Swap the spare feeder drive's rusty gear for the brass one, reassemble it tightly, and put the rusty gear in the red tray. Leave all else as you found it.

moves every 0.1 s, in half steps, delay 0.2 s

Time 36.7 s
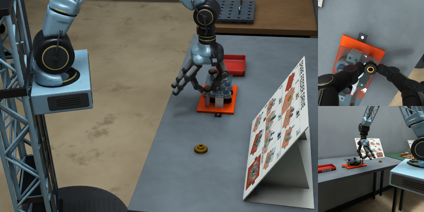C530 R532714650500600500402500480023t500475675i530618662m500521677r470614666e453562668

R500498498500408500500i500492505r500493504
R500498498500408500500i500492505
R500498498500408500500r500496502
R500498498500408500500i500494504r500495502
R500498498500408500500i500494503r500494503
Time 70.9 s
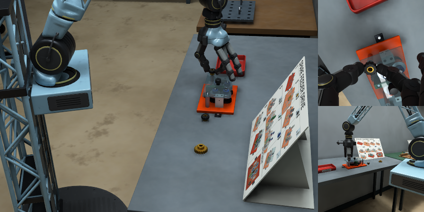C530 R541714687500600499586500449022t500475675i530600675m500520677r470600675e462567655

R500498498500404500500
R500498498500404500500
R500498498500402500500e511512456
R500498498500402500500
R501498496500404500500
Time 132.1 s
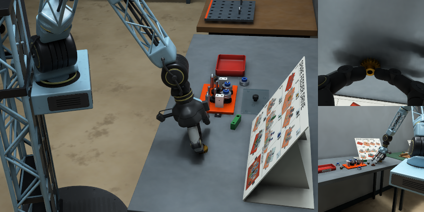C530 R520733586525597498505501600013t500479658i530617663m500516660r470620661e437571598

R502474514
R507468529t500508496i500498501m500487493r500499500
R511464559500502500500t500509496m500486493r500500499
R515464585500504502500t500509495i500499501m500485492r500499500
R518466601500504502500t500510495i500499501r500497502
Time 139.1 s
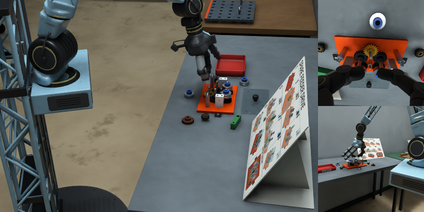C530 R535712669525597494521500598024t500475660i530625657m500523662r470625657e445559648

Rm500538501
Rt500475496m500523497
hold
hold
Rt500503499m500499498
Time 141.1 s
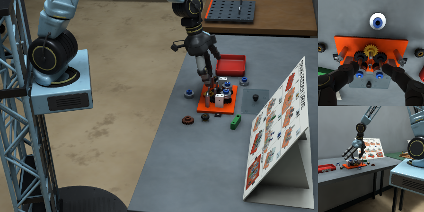C530 R535712669525597494521500598043t500465677i530625657m500532679r470625657e445559648

R448516520505486532500t500490500m500510500
R445526523506480540500t500489500m500511500
R445530523506480540500
R458528517502486528500
R475524510500494516500
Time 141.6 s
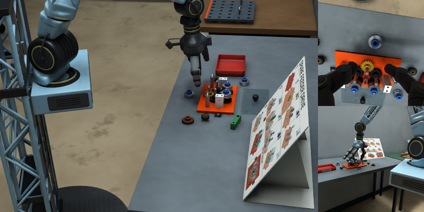C530 R524715673506600499510501599058t500459676i530625657m500540678r470625657e448561642

R487514506
hold
hold
hold
R502512500t500502500m500498500
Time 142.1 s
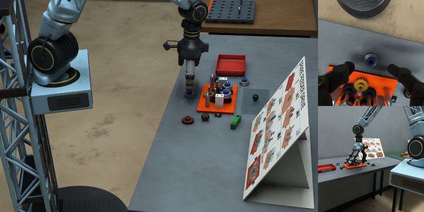C530 R517720676492600499504501600067t500454676i530625657m500545678r470625657e455564640

R500522500t500505500m500495500
R500530502
R500530502t500505500m500495500
R500534502t500505500m500495500
R500536500t500505500m500495500
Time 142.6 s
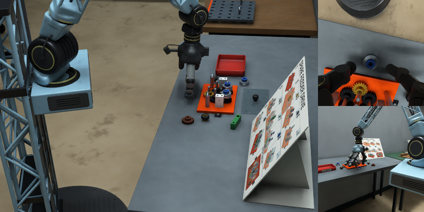C530 R517724676492600500504501600061t500457676i530625657m500541678r470625657e458566639

R500530498t500505499m500494499r500499501
R500522500t500514497i500497503m500479495r500495504
Rt500503499i500499500m500496499r500499500
Rt500498501i500500499m500505502r500501499
Rt500495501i500502498m500510502
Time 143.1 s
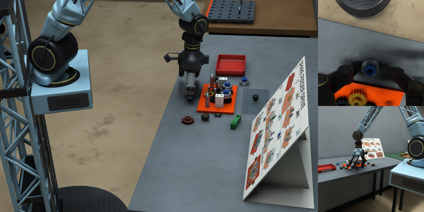C530 R517732676492600500504501600035t500467675i530623658m500526676r470622659e465570639

R500500500m500506501
Rt500501500m500499500
Rt500506500m500494500
Rt500509500m500490500
Rt500502500m500497500
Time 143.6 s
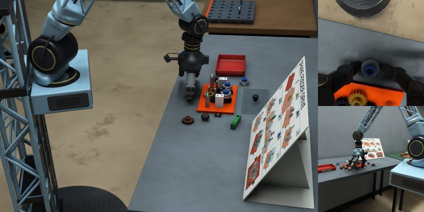C530 R517732676492600500504501600046t500464676i530625656m500533678r470624657e465570639

Rt500507498i500495505m500489497r500495504
Rt500513496i500493506m500480493r500493506
R500500500t500515495i500493506m500477491r500492506
R500490500t500518495i500492506m500476492r500492506
R502474500i500492506r500492506
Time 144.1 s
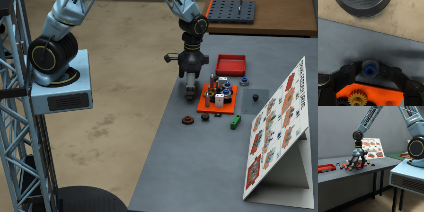C530 R517732676492600499504501600033t500470675i530620661m500526677r470619661e465570640

R514450498i500492506r500492505
R530432499t500516495i500492505m500475491r500492505
R555428500i500492505r500492505
R576436496i500493504m500474490r500492505
R588452496i500493504r500492505e528518482
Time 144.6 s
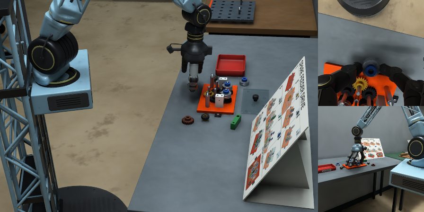C530 R521723676493600499504501600032t500471675i530609669m500527678r470608669e459566639

R588466496i500494503r500493504e538526482
R568482496
R542496500i500496502r500498501
R520502501
Ri500497501r500499500
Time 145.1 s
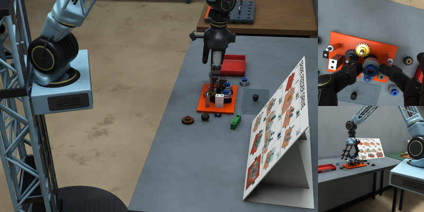C530 R542711675492600500504501600032t500471675i530599674m500527678r470597676e465570636

hold
Ri500498501r500499500
R498500498
R498510498
R498522498
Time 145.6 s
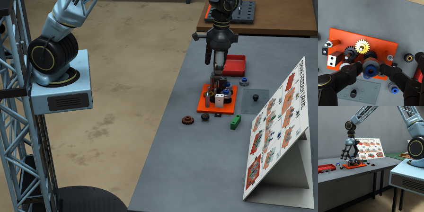C530 R544712675492600500504501600032t500471675i530595676m500527678r470596676e467572636

R500526498
R500524498
R500530500
R500538500
R500536500
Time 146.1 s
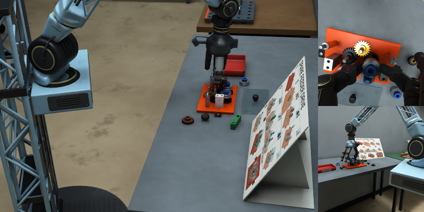C530 R544717674492600500504501600032t500471675i530595677m500527678r470595676e469573636

R498526500
R498514500
R496506501500498500500
hold
R496504501
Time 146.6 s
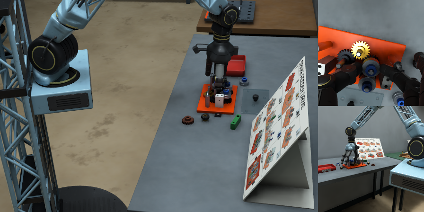C530 R544724674492600500504500600032t500471675i530595677m500526677r470595676e473577635

Rt500512497m500481494r500499500
Rt500504499m500493498
Rt500499500m500501500r500501500
Rr500501500
Rt500499500m500501500
Rm500501500
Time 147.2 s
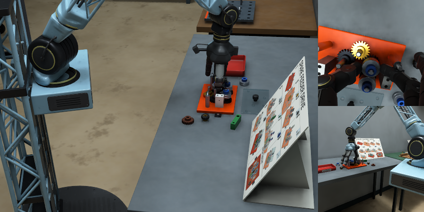C530 R544724674492600500504500600034t500470675i530595677m500527678r470596676e473577635

Rt500499500
R496500501m500502500
R496496501
R496484501
R496470503
R498450502500502500500
R505438503500508498500
R520438511500528498500i500513493r500513493
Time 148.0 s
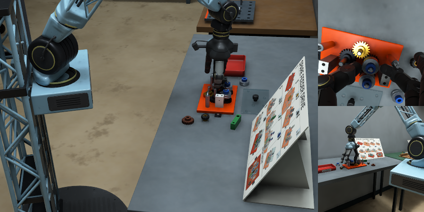C530 R544721675492600500504500600037t500469675i530595677m500529678r470596676e471575636

R532450523499550496500t500499500i500520488r500518489
R543474532499568496500i500522486m500501500r500519489
R548492535497580494500i500516489r500515489
R550504535495584495500i500511492r500511491
R546512533495582493500i500506495r500507494
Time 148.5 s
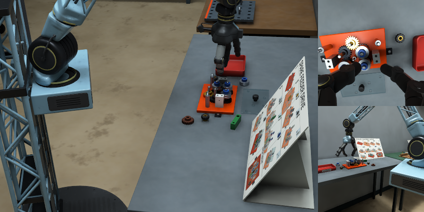C530 R551707680496600502544500590038t500468676i530616664m500530678r470615665e466571641

R541516532495580493500r500505496
R541520532493580495500i500502498
R543524532493582497500e537528555
R546532533493576497500e543536554
R550536535494568499500i500503497e549542555
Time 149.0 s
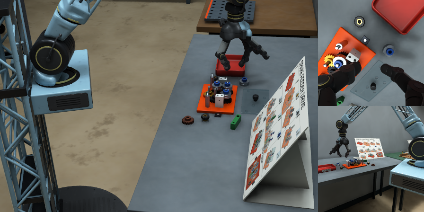C530 R563711688500600497594501533039t500468676i530623658m500530678r470625657e474574656

R544536534496550499500e544540546
R530532522498526498500
R513518508
R505506503500500498500
hold
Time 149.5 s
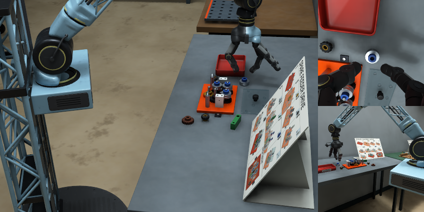C530 R574720696498600493599502488039t500468676i530622659m500530678r470625657e485584668

hold
R500502500t500499500m500501500
R502516500t500495500m500504500
R502532500
R502546500
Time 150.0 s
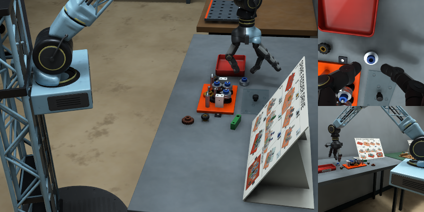C530 R574721696498600493599501488040t500467676i530622659m500531678r470625657e485585669

R500550500
R500540500
R500524498
R500510498
hold
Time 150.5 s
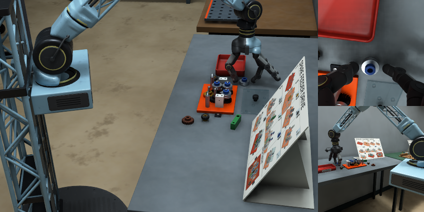C530 R574731696498600493599501488048t500463676i530622659m500534678r470625657e490590670

R498500500
hold
Rt500501500i500502498m500499500
Rt500505500m500496500
Rt500508500m500492500
Rt500511500i500503497m500490500
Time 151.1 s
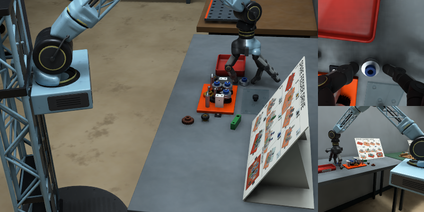C530 R574732696498600493599501488048t500463676i530622659m500534678r470625657e490590670

Rt500505499i500502498m500492498r500498502
Rt500511497i500499501m500483495r500493506
R502500500t500516494i500495504m500475490r500493506
R502490500i500492506m500476491r500492506
R498478498500502500500t500517495i500492506m500475491r500492506
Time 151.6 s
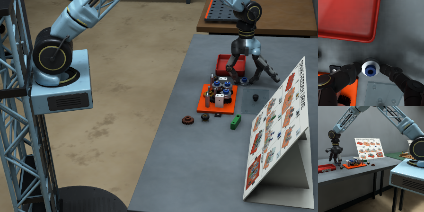C530 R574732696498600493599501488034t500470676i530620661m500527677r470622659e490590670

R488456488500512500500i500492506r500492506
R478442475500526500500i500492505r500492505
R463438459500554500500i500495503r500492505
R451446447500580500500r500492505
R446456441500596500500i500496502r500492505
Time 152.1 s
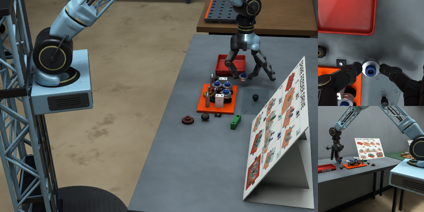C530 R572724693498600493598501479032t500471675i530609670m500526677r470610668e486585669

R449464443500602500500
R451470445500604502500i500495503e457468497
R449476445500604502500i500495502e459470494
R446478438500604502500
R442480436500600502500
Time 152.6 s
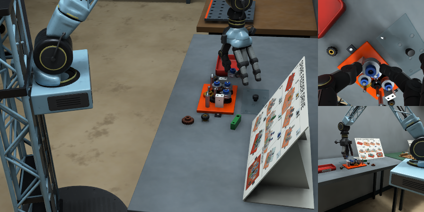C530 R559713679494600497547500412032t500471675i530602673m500526677r470600675e472574669

R442488436498582502500i500496502
R444496440498560502500
R461506455500534502500
R476512473500514500500
R490510489
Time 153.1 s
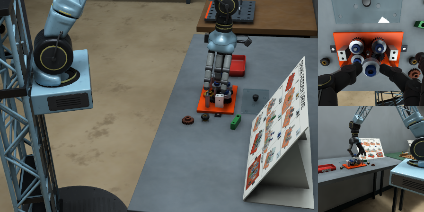C530 R544709663493600502468500405032t500471675i530596676m500526677r470599675e460566667

hold
hold
R502514500
R502526502
R502528502
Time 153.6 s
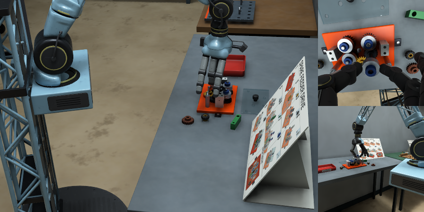C530 R541711659493600503462500407032t500471675i530595677m500526677r470599675e459565666

R500524500
R500530500
R500538500
R500536500
R498526498
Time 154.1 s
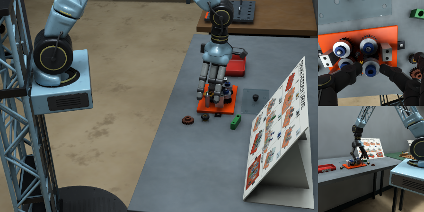C530 R541718660493600503463500407032t500471675i530595677m500526677r470599675e464568666

R500514498
R500506500
hold
hold
Rt500508498m500487496
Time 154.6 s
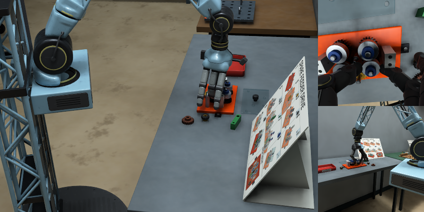C530 R541724660493600503463500407032t500471675i530595677m500526677r470599675e467570667

Rt500501500m500499500
Rt500499500m500501500
hold
Rt500498500m500501500
hold
R500502500t500497500m500501500
R500498500
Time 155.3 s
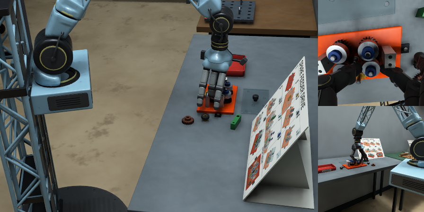C530 R541724660493600503463500407034t500471675i530595677m500528678r470599675e467570667

R500486500
R500470500t500497501
R500456500m500501500
R501452494t500499500
R510460474498502500500i500509496r500507496
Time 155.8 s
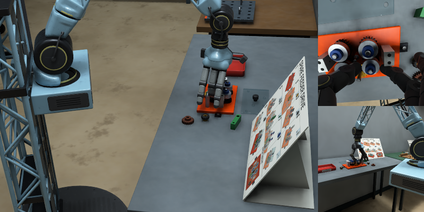C530 R541721659493600503463500407037t500468675i530595677m500529678r470599675e465569667

R517474451i500517491r500514491
R527490427498504498500i500517490m500501500r500519487
R531500410497506496500i500514491r500516488
R534506406495508495500t500500501i500512491r500511491
R534512406495508495500i500510491r500507494e529518467
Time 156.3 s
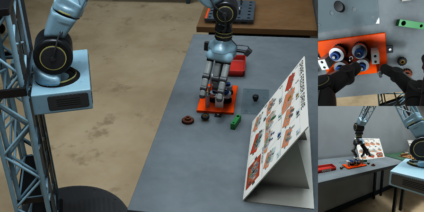C530 R545712650494600502461499408039t500467675i530609669m500530678r470612667e463567664

R533516410495508497500i500507493e531520465
R528520417495506497500i500505496
R521520440r500501499
R513516466
R505508483
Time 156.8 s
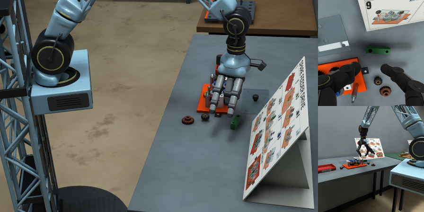C530 R553716626497600499455497411039t500467676i530624658m500530678r470624657e471572655

hold
Ri500501499
hold
Rt500498500m500502501
R500504500t500495500m500505501
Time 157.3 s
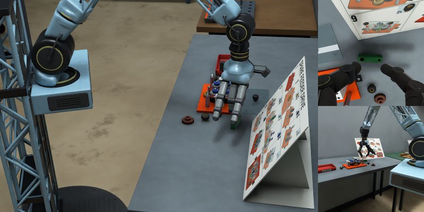C530 R555718621498600498455497411039t500467676i530624658m500530678r470624657e473574653

R500508500t500491500m500509500
R500510502t500489500m500511500
R498510502t500488500m500511500
R498510500t500488500m500511500
R500510500t500491500m500509500
